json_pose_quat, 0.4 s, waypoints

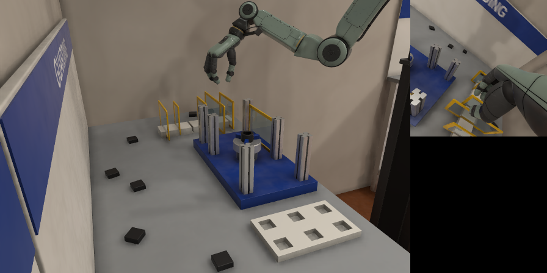R 556 -319 226, 0 0 -100, 99 12 0, 27, tips 20 33 149, 27 79 150, 5 79 150, -16 80 146. Base. Camera 900 873 532, -20 -89 -41, -97 23 -4
{"arm": {"position": [0.556, -0.319, 0.226], "rotation": [0.003, -0.665, -0.747, 0.000], "gripper": 0.027, "thumb": [0.020, 0.033, 0.149], "index": [0.027, 0.079, 0.150], "middle": [0.005, 0.079, 0.150], "ring": [-0.016, 0.080, 0.146]}, "base": [0.000, 0.000, 0.000]}

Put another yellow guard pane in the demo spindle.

{"arm": {"position": [0.572, -0.373, 0.184], "rotation": [0.001, -0.668, -0.744, 0.004], "gripper": 0.026, "index": [0.027, 0.078, 0.150]}}
